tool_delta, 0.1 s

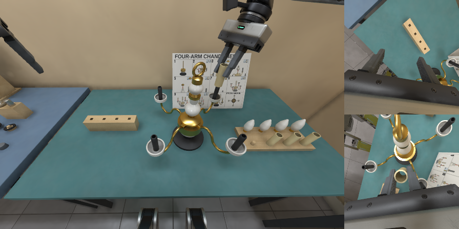R 156 163 346, -33 92 -21, -52 0 85, 25. L -354 120 244, -8 98 20, 77 -7 64, 76. Base. Head 0 46. Camera 477, 0 72 70, 100 0 0

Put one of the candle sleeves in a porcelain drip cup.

R529545511492501517475 L500500500500500500500 B500500500 E501499
